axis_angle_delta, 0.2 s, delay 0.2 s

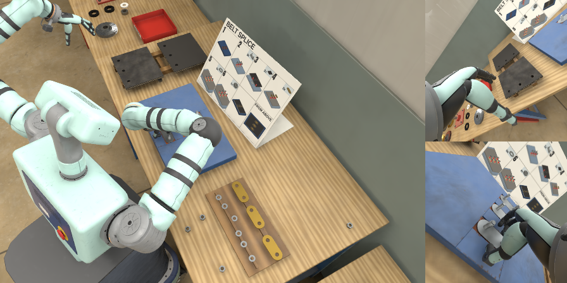R 432 64 879, -1 0 -100, 94 -34 0, 29, tips 13 11 91, 13 68 91, 5 37 62. L 420 483 1102, 0 0 -100, -99 17 0, 81, tips 13 10 103, 18 -89 104, 3 -90 105. Base. Camera 32 -542 1887, 41 38 -83, 68 -73 0

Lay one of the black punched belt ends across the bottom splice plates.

right position: 0.1 -0.1 3.5; gripper: 2.9; thumb: 0.0 0.1 0.0; index: 0.0 0.0 0.0; middle: 0.0 0.0 0.0
base: 0.0 0.0 0.0
